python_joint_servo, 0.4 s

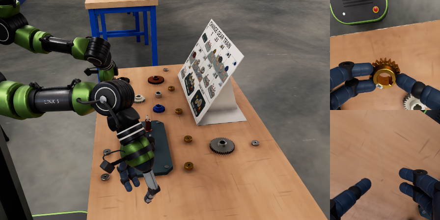R joints 19 -5 104 -24 -67 -143, 454 -394 128, 0 0 -100, -59 81 0, 40, tips 0 -29 145, 12 28 147, -12 28 146. L joints -22 -15 102 -39 -94 -80, 353 185 54, 0 0 -100, 21 98 0, 26, tips 0 22 129, 12 -23 131, -12 -18 130. Torso joints 845. Base. Camera 469 -949 698, 7 84 -53, 99 -10 -2
right.servo_j([0.335, -0.081, 1.824, -0.412, -1.172, -2.488])
right.gripper.move(0.040)
right.move_thumb(0.000, -0.029, 0.145)
right.move_index(0.012, 0.028, 0.147)
right.move_middle(-0.012, 0.028, 0.146)
left.servo_j([-0.386, -0.266, 1.778, -0.687, -1.635, -1.403])
left.gripper.move(0.026)
left.move_thumb(0.000, 0.022, 0.129)
left.move_index(0.012, -0.023, 0.131)
left.move_middle(-0.012, -0.018, 0.130)
torso.move(0.845)
base.move(0.000, 0.000, 0.000)

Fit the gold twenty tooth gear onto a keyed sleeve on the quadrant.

right.servo_j([0.334, -0.080, 1.822, -0.412, -1.171, -2.487])
right.move_index(0.012, 0.029, 0.147)
left.servo_j([-0.450, -0.249, 1.859, -0.698, -1.543, -1.666])
left.gripper.move(0.012)
left.move_thumb(0.000, 0.014, 0.126)
left.move_index(0.012, -0.016, 0.128)
left.move_middle(-0.012, -0.014, 0.129)
